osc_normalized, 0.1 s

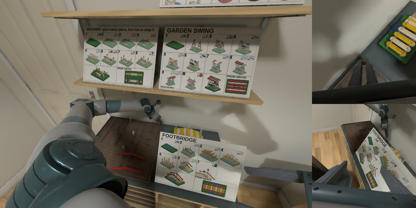R 392 -60 344, -1 71 -71, 100 1 0, 113. L 630 479 86, 49 -9 -87, -18 -98 0, 12. Base. Head 42 36. Camera 119 60 743, 60 54 -59, 67 -74 0

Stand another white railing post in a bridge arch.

[0.000, 0.000, 0.000, 0.000, 0.000, 0.000, -0.76, 0.037, -0.108, 0.052, 0.000, 0.000, -0.032, 0.86, 0.000, 0.000, 0.000, 0.000, 0.000]
